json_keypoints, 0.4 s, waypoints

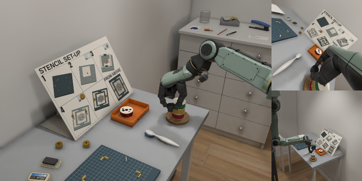R 430 -223 101, 0 -1 -100, 99 -17 0, 13, tips 22 34 148, 21 78 150, 8 54 76, -13 52 68. Camera 422 639 658, 14 -85 -50, -99 -17 0
{"arm": {"points": [430.0, -222.3, 221.2, 414.0, -220.3, 101.1, 446.6, -225.8, 101.2], "thumb": [22.4, 33.8, 148.3], "index": [20.5, 77.8, 149.6], "middle": [8.3, 54.0, 75.7], "ring": [-13.4, 51.9, 67.6]}}

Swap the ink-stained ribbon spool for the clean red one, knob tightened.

{"arm": {"points": [416.2, -247.2, 240.2, 406.1, -251.2, 120.3, 424.9, -244.5, 120.1], "thumb": [23.1, 55.6, 141.6], "index": [23.6, 56.6, 142.5], "middle": [8.3, 54.1, 75.5], "ring": [-13.3, 52.3, 67.6]}}
